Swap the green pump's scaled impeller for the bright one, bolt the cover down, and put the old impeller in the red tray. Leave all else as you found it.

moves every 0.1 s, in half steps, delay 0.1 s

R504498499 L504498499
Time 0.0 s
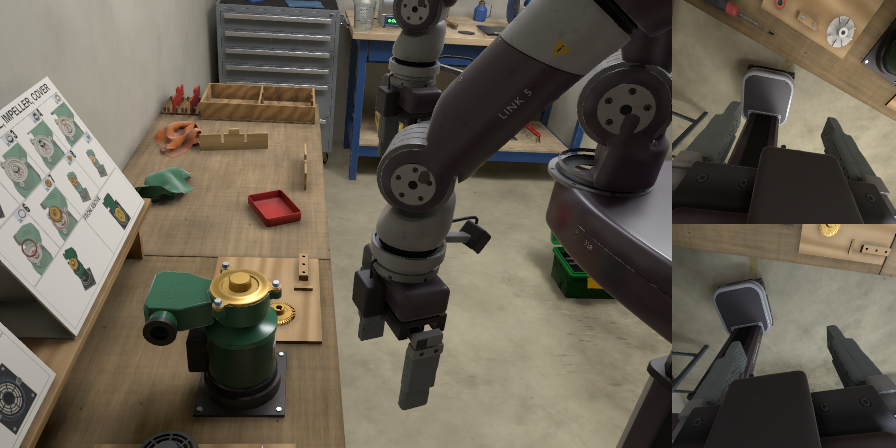C530 R529591450500600501465500594094e567478432 L519612365499600500464500593094e565503351

B500497499
B501490498
B503481496
B504471493
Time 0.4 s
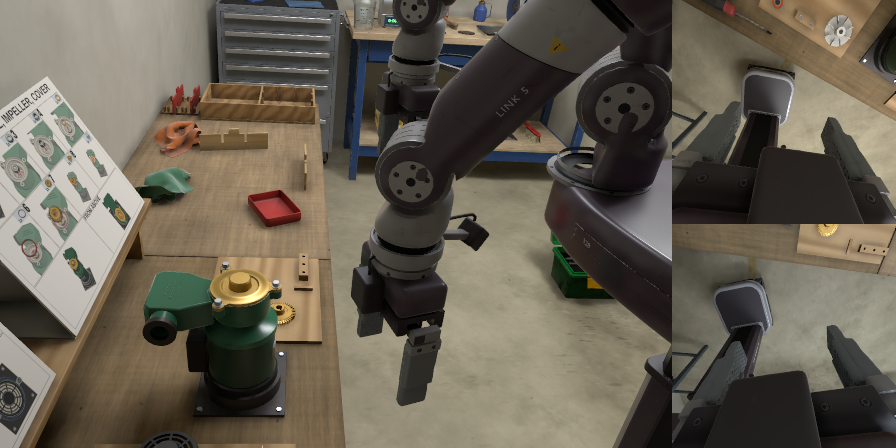C530 R529591452500600501465499594094e566478434 L519611367499600500465500594094e564503353

B505462491
B506454490
B507448488
B508443487
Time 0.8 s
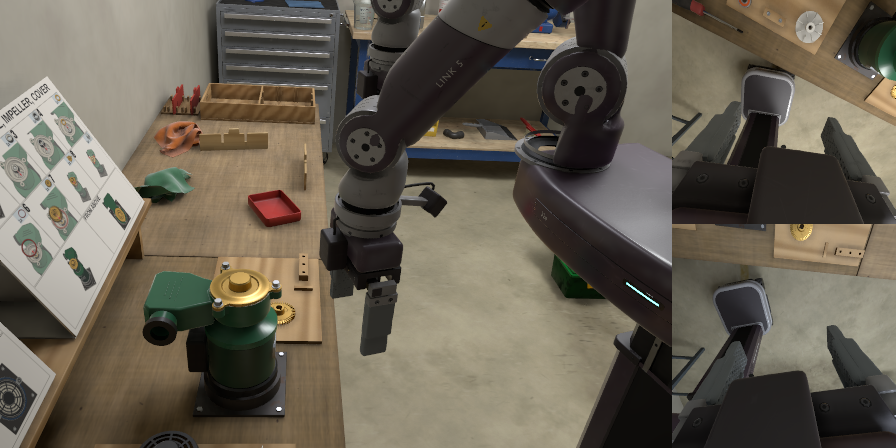C530 R521591474500600501469499595094e557478456 L508612390500600500468500595094e552503375

B508442486
B508439486
R503498497 B508439486
B507441486
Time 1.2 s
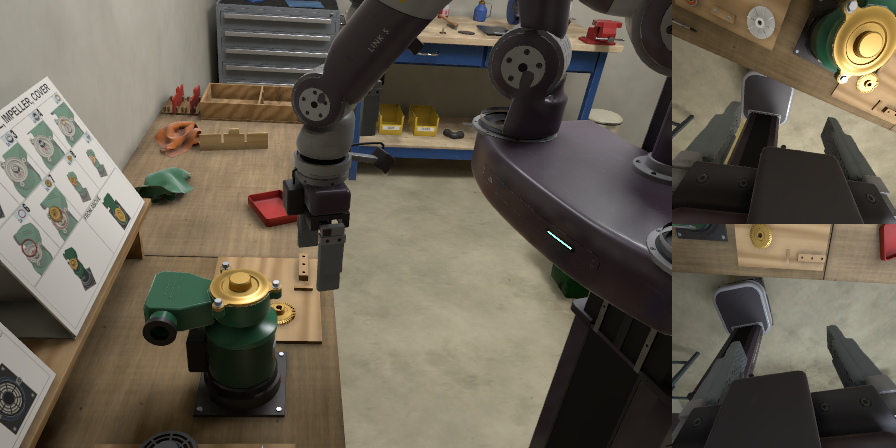C530 R513591499501600501472500596094e550478476 L497612415500600500472500596094e543503395

B507445487
B507450489
L502498493 B506457490
B504464491
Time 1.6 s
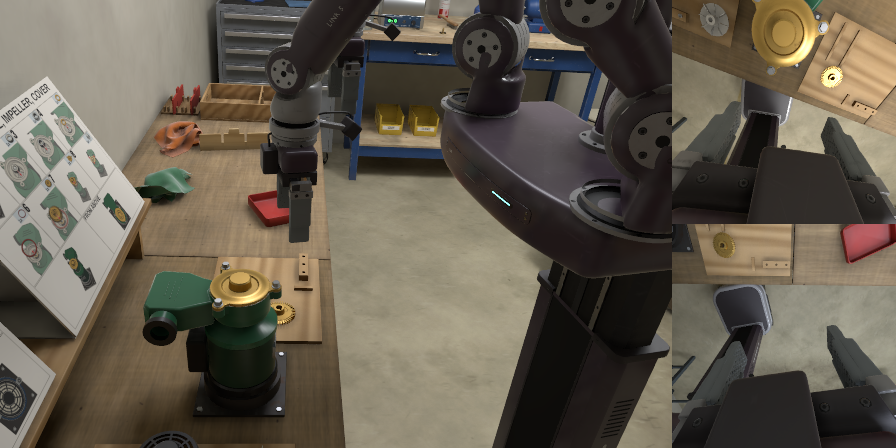C530 R506592527501600500476500597094e542478505 L487612444500600500476500597094e530503424

B503472493
B503482496
B501492499
hold
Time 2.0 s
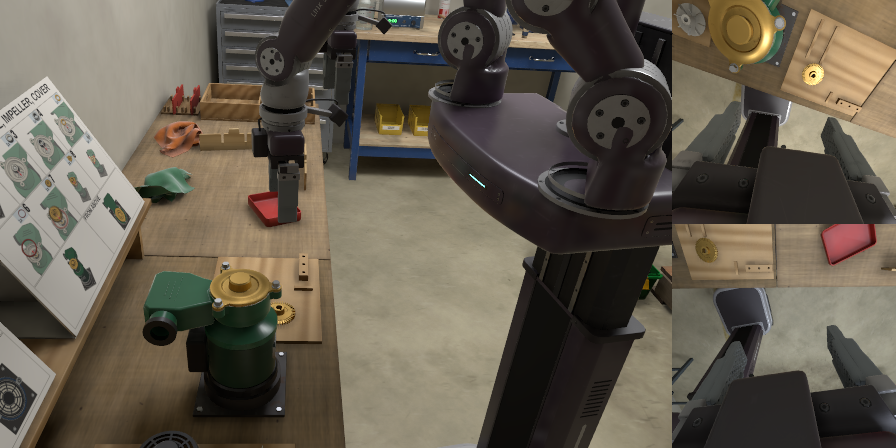C530 R504592536501600500478500597094e540478513 L483612453500600500477500597094e527503433

L504498494
hold
hold
hold
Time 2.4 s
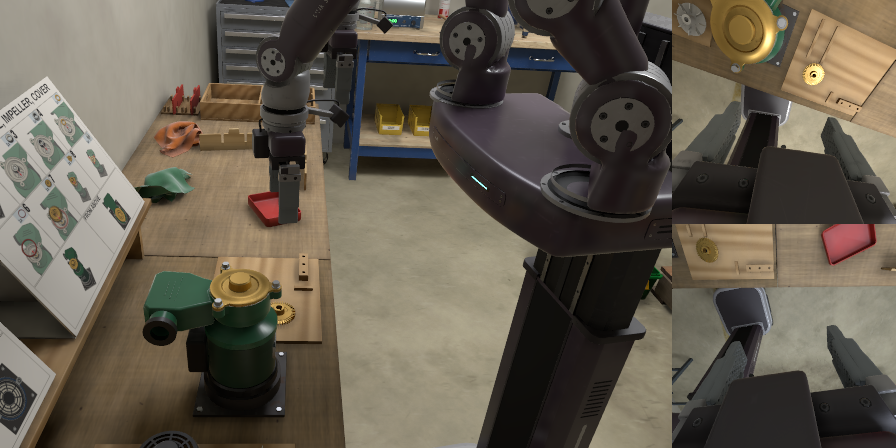C530 R504591535500600501477500597094e539478514 L484612452500600500477500597094e527503433

hold
hold
hold
hold
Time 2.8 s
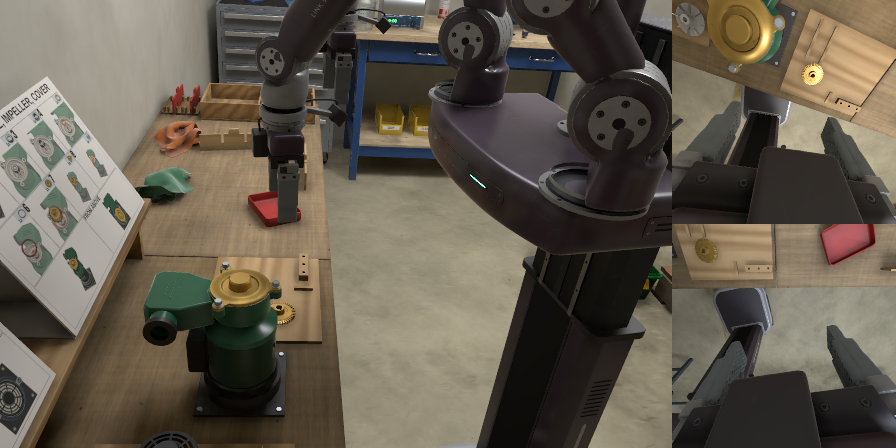C530 R504592536501600500478500597094e539478514 L484612453500600500477500597094e527503433

L498504488500522500466
L491510478500546500500
L486514471500560500500
L484516465500570500500
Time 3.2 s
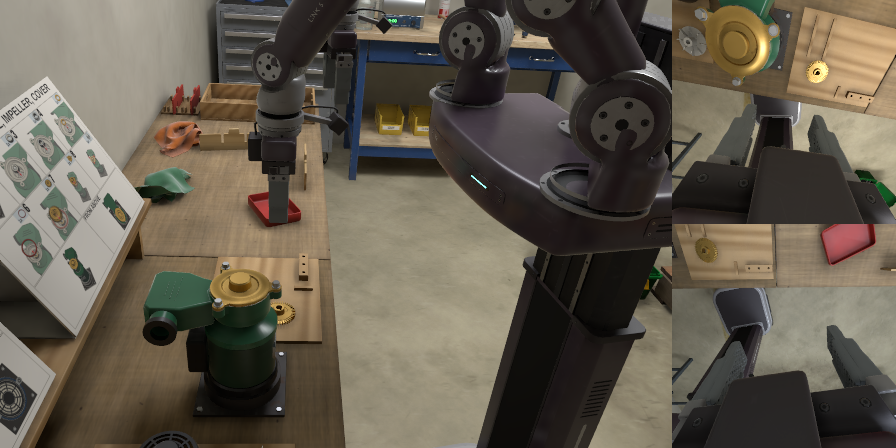C530 R504592536501600500477500597094e539478514 L482614449500600500507500600060e525505431

L484516463500574500500
L484516463500574500500
L486518465500574500500
L484518465500574500500
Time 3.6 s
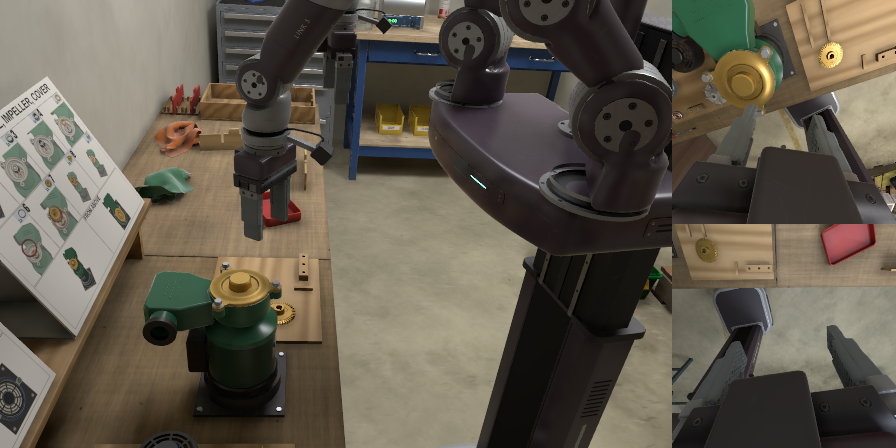C530 R504591535501600500477500597094e539478514 L478618441501600500559500580060e521508427

L484516465501572502500
L484516465501572502500
L484516463500574500500
L486516465500572500500
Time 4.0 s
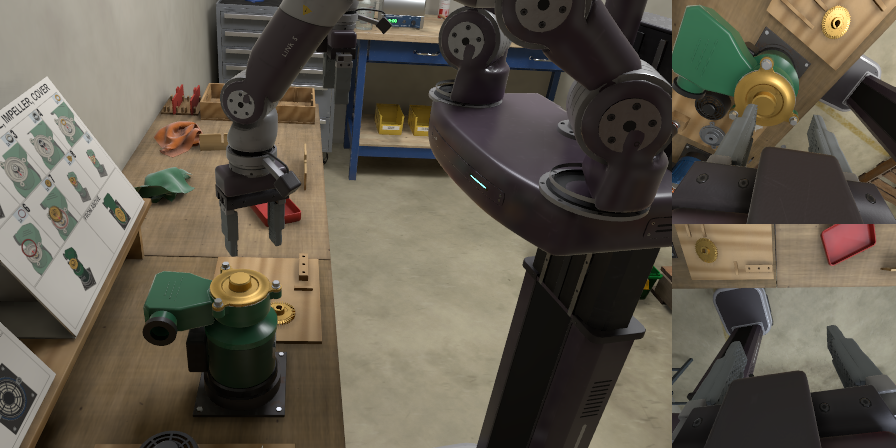C530 R504592536501600500477500597094e539478514 L473622434501600500593499536060e517512423

L488514468501566502500
L489512474501554502500
L495506485500530500500
hold
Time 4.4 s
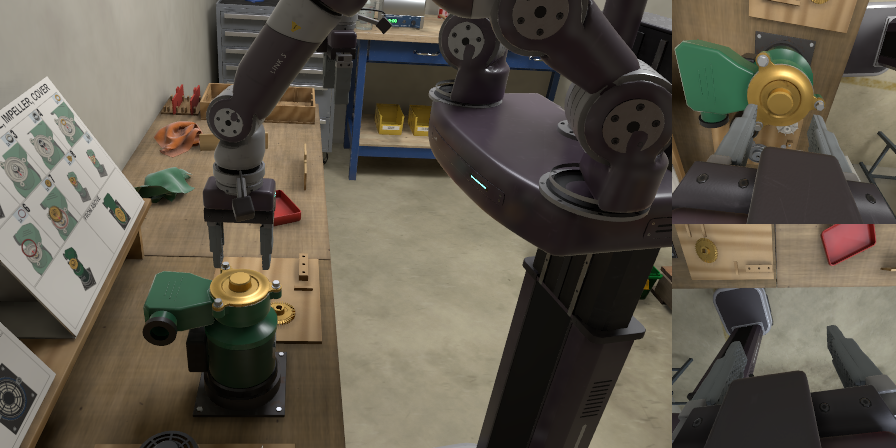C530 R504592535501600500477500597094e539478514 L470625428501600500600499498060e515515420

hold
hold
hold
L503498497
L505498496
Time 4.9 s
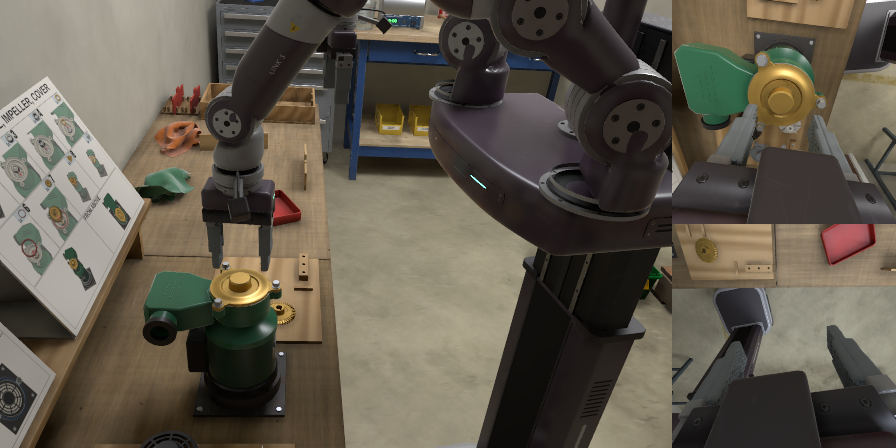C530 R504592536501600500477500597094e539478514 L470625428500600500600500498060e515515420

L506498498
hold
hold
L492502513501522502460
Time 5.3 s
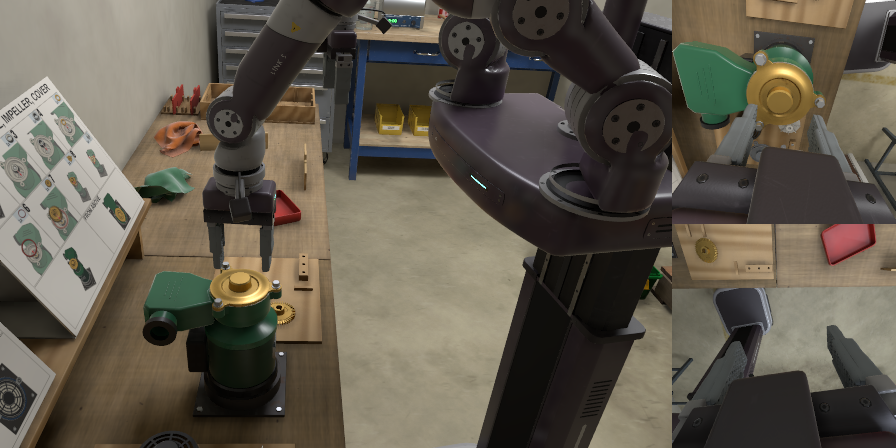C530 R504592536501600500477500597094e539478514 L471625428500600500600500498060e515515420

L482508527501550502460
L470514543500576500468
L461520555500594500500
L471526545501586502500
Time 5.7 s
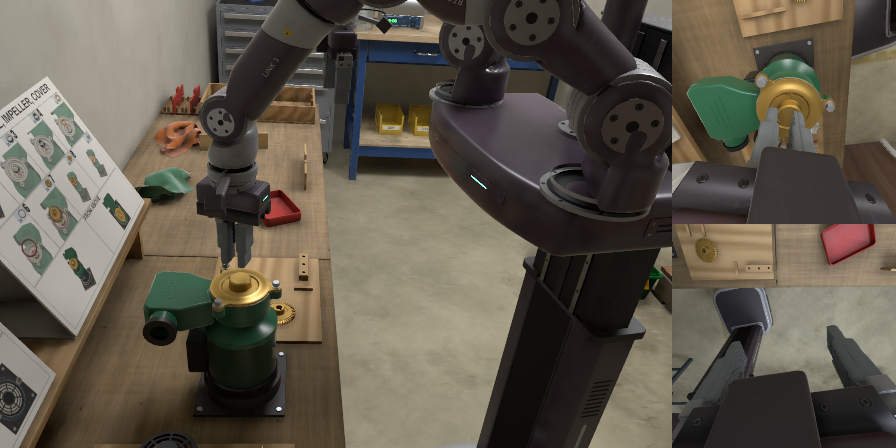C530 R504591535501600501477500597094e539478514 L465627436500600500589499454016e512523426

L485528526503566501500
L495526510503548501500
L500522500501534502500
L501512497501518502500
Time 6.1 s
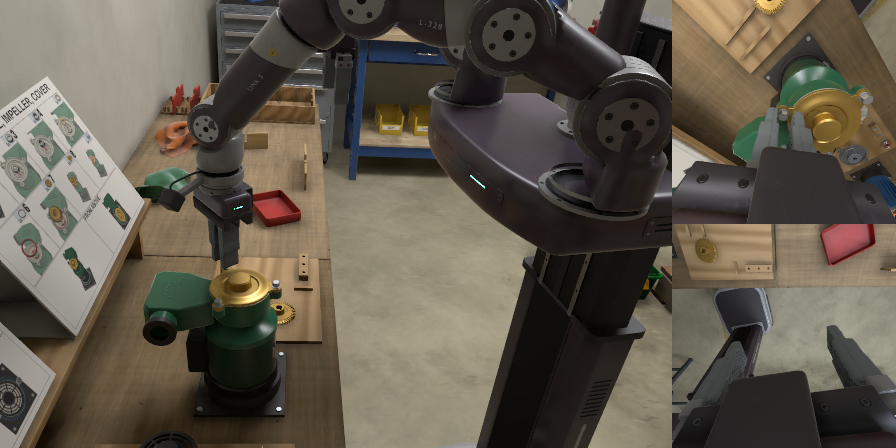C530 R504592536501600500477500597094e539478514 L462633441501600500561499421016e511528428

L502504499
hold
hold
L504498499500500500484
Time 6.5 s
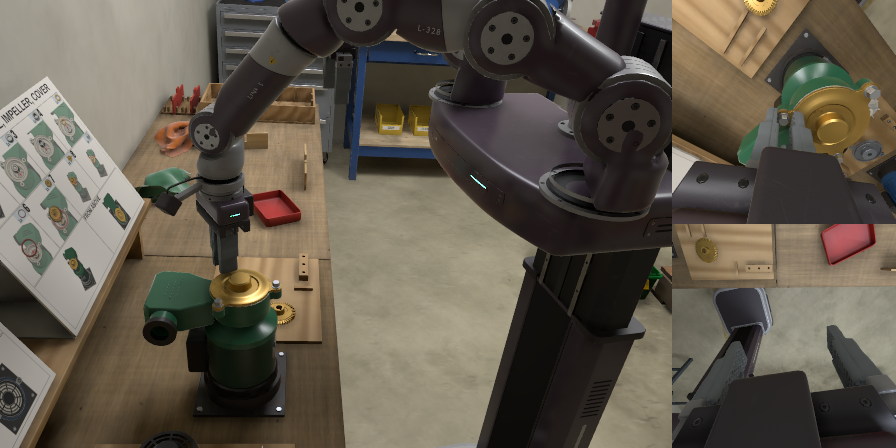C530 R504592536501600500477500597094e539478514 L462635441500600500555500416016e510530428

hold
hold
hold
L503498497500492500500
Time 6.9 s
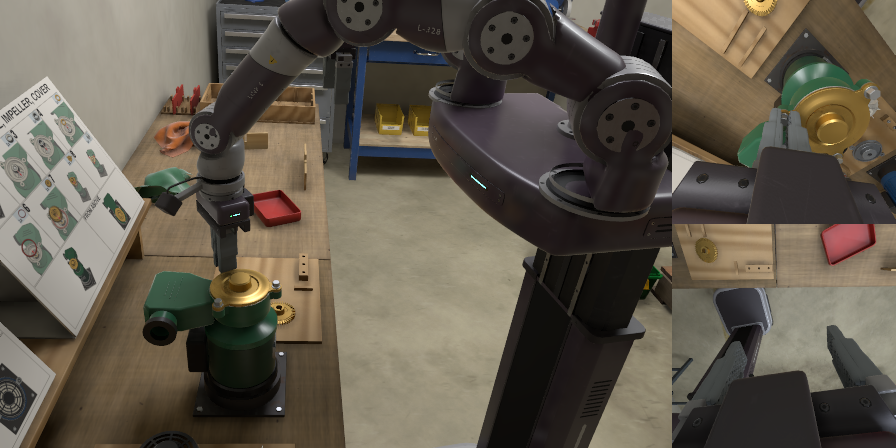C530 R504592535501600500477500597094e539478514 L462635441500600500554500416009e510530428

L503498497500452500500
L501498497500410500500
L501498497500392500500
L501498497500390500500
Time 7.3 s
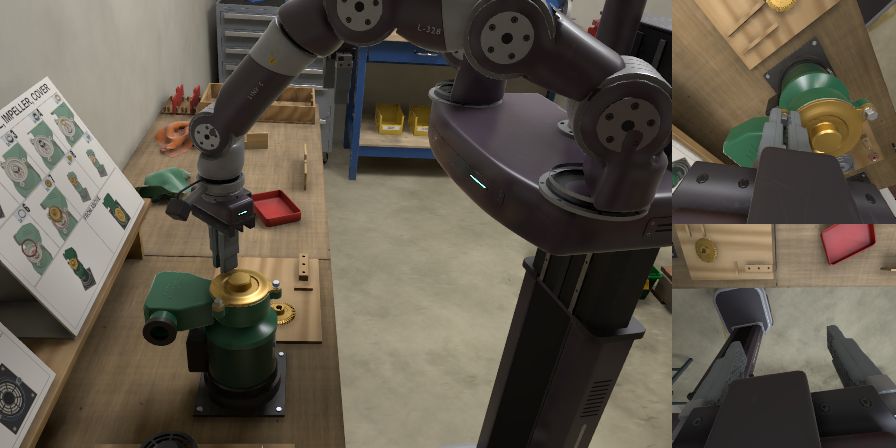C530 R504592536501600500477500597094e539478514 L462635441500600500586500449009e510530428

L501498497498390501500
L501498497498390501500
L501498497500390500500
L501498497500390500500
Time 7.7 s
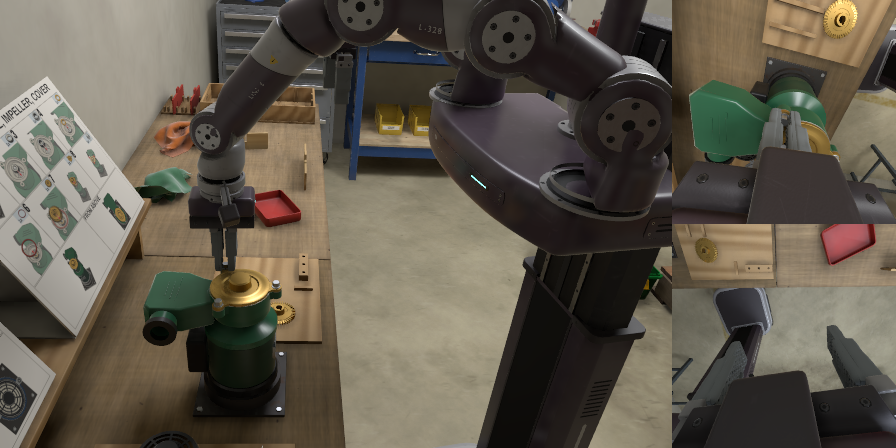C530 R504592536501600500477500597094e539478514 L462635441500600500598500521009e510530428

L501498497500390500500
L501498497500388500500
L501498497500390500500
L501498497500390500500
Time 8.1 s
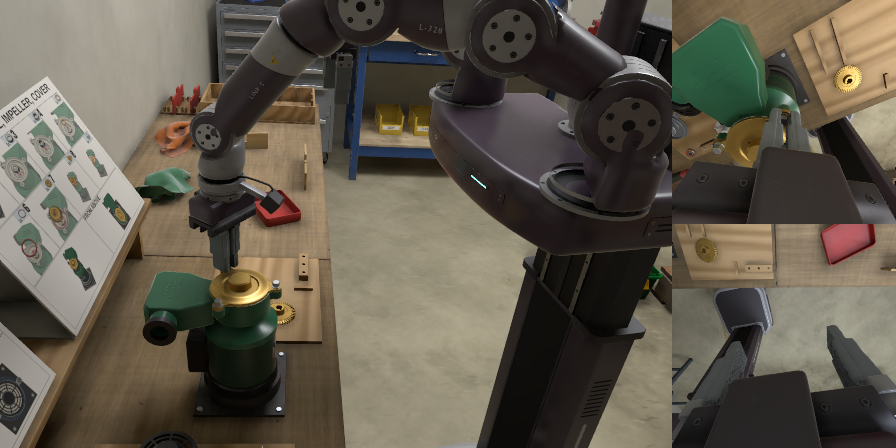C530 R504592536501600500477500597094e539478514 L462635441500600500548500588009e510530428

L501498497498388501500
L501498497498388501500
L501498497500390500500
L501498497500390500500
